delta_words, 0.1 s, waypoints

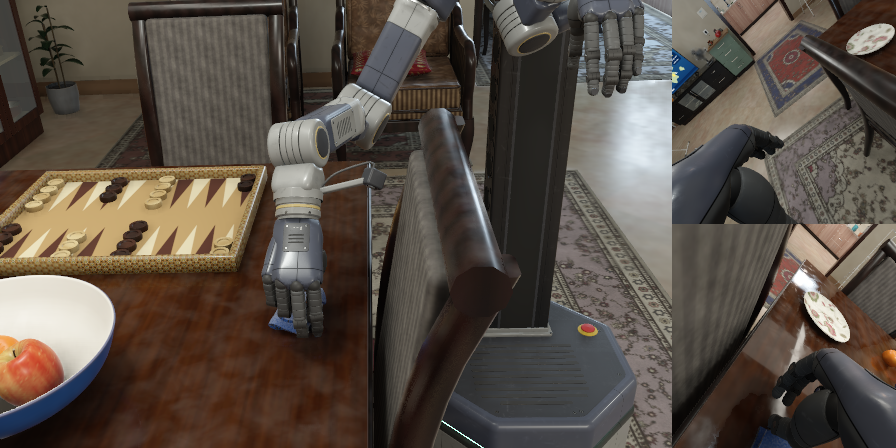R -58 538 741, 0 100 0, -7 0 -100, 16, tips 15 31 125, 24 62 125, 6 62 126, -10 40 66, -21 39 59. L 318 259 886, 0 100 0, 4 0 100, 96, tips 15 12 123, 21 -106 124, 4 -106 125, -13 -107 122, -28 -104 102. Camera 1316, -2 47 88, 100 5 0

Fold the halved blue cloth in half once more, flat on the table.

R left 7 up 18 away 6 open 8t500495500i500505500m500505500r500500499l500500500 L left 1 down 1 near 1 tipaway 0
